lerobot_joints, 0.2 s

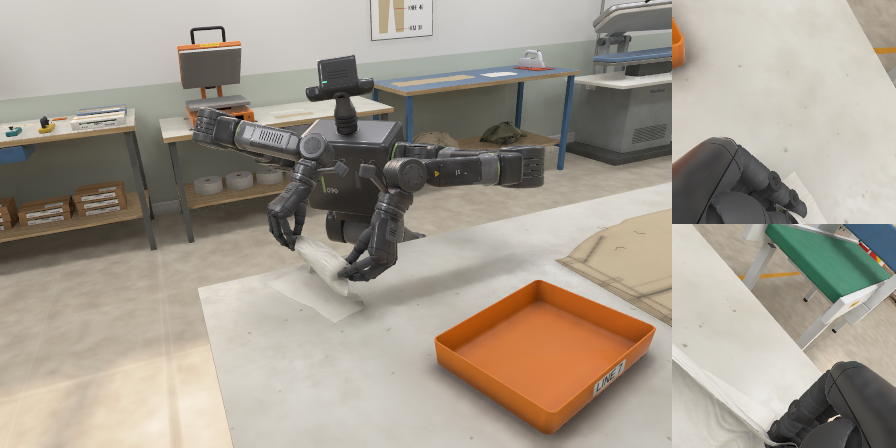R joints 130 7 -98 101 -103 96 -65, 505 39 927, 8 2 -100, 92 -38 6, 0, tips 15 42 124, 23 50 125, 6 46 126, -13 47 122, -28 49 109. L joints 123 60 -99 105 88 -63 113, 591 212 933, 18 -73 -66, -66 -58 47, 0, tips 17 -45 125, 25 -55 127, 4 -51 125, -13 -47 121, -28 -48 109. Torso joints 143. Camera 1380 584 1407, -83 -40 -39, -42 91 -6
{"right_j1.pos": 129.7, "right_j2.pos": 6.7, "right_j3.pos": -97.6, "right_j4.pos": 100.8, "right_j5.pos": -102.9, "right_j6.pos": 95.7, "right_j7.pos": -65.0, "right_grip.pos": 0, "right_thumb_x.pos": 15.4, "right_thumb_y.pos": 42.3, "right_thumb_z.pos": 124.5, "right_index_x.pos": 22.9, "right_index_y.pos": 49.6, "right_index_z.pos": 125.5, "right_middle_x.pos": 5.9, "right_middle_y.pos": 46.3, "right_middle_z.pos": 125.5, "right_ring_x.pos": -12.6, "right_ring_y.pos": 46.6, "right_ring_z.pos": 122.0, "right_little_x.pos": -28.0, "right_little_y.pos": 48.8, "right_little_z.pos": 109.0, "left_j1.pos": 123.4, "left_j2.pos": 59.6, "left_j3.pos": -98.6, "left_j4.pos": 104.8, "left_j5.pos": 87.8, "left_j6.pos": -62.6, "left_j7.pos": 112.7, "left_grip.pos": 0, "left_thumb_x.pos": 16.6, "left_thumb_y.pos": -45.1, "left_thumb_z.pos": 125.1, "left_index_x.pos": 25.3, "left_index_y.pos": -55.0, "left_index_z.pos": 127.1, "left_middle_x.pos": 4.0, "left_middle_y.pos": -50.7, "left_middle_z.pos": 125.4, "left_ring_x.pos": -12.9, "left_ring_y.pos": -47.1, "left_ring_z.pos": 121.5, "left_little_x.pos": -27.9, "left_little_y.pos": -48.4, "left_little_z.pos": 109.0, "t1.pos": 142.5}

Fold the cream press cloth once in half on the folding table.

{"right_j1.pos": 131.6, "right_j2.pos": 5.8, "right_j3.pos": -97.5, "right_j4.pos": 104.1, "right_j5.pos": -104.2, "right_j6.pos": 97.0, "right_j7.pos": -62.7, "right_grip.pos": 0, "right_thumb_x.pos": 19.2, "right_thumb_y.pos": 72.5, "right_thumb_z.pos": 109.5, "right_index_x.pos": 18.8, "right_index_y.pos": 33.0, "right_index_z.pos": 117.7, "right_middle_x.pos": 4.8, "right_middle_y.pos": 38.5, "right_middle_z.pos": 120.9, "right_ring_x.pos": -12.6, "right_ring_y.pos": 46.5, "right_ring_z.pos": 122.0, "right_little_x.pos": -27.9, "right_little_y.pos": 48.7, "right_little_z.pos": 109.0, "left_j1.pos": 122.3, "left_j2.pos": 67.4, "left_j3.pos": -97.5, "left_j4.pos": 110.9, "left_j5.pos": 88.1, "left_j6.pos": -55.8, "left_j7.pos": 111.9, "left_grip.pos": 0, "left_thumb_x.pos": 18.7, "left_thumb_y.pos": -78.6, "left_thumb_z.pos": 109.1, "left_index_x.pos": 18.8, "left_index_y.pos": -33.8, "left_index_z.pos": 117.9, "left_middle_x.pos": 4.7, "left_middle_y.pos": -41.8, "left_middle_z.pos": 120.7, "left_ring_x.pos": -12.9, "left_ring_y.pos": -47.6, "left_ring_z.pos": 121.4, "left_little_x.pos": -27.9, "left_little_y.pos": -48.4, "left_little_z.pos": 109.0, "t1.pos": 143.1}
